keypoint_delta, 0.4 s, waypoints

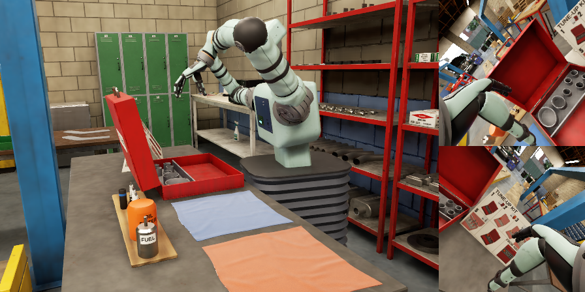R -149 113 1756, 0 100 0, -98 0 -18, 81, tips 13 -10 103, 18 89 104, 3 90 105. L -103 90 1243, -1 100 0, 97 1 25, 81, tips 13 10 103, 18 -89 104, 3 -90 105. Base. Camera 448, -1 22 97, 100 3 0

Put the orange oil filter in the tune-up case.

R500500500500500500500500500 L510553362498500509505501488 B500500500
